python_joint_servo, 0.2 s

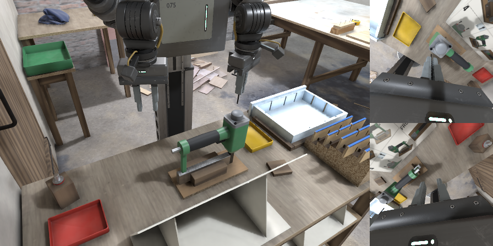R joints 128 24 -125 93 -71 34 -12, 558 -247 328, 0 0 -100, -25 -97 0, 28. L joints 126 3 -119 96 -59 33 -143, 509 46 297, 0 0 -100, 56 -83 0, 3. Torso joints 755. Base. Camera 1093 -322 687, -75 25 -61, 31 95 1
right.servo_j([2.237, 0.426, -2.185, 1.616, -1.239, 0.587, -0.213])
right.gripper.move(0.028)
left.servo_j([2.199, 0.052, -2.078, 1.673, -1.035, 0.581, -2.500])
left.gripper.move(0.003)
torso.move(0.755)
base.move(0.000, 0.000, 0.000)

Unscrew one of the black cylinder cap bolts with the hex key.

left.servo_j([2.180, 0.055, -2.089, 1.674, -1.027, 0.559, -2.505])
left.gripper.move(0.000)
base.move(0.000, 0.000, -0.001)
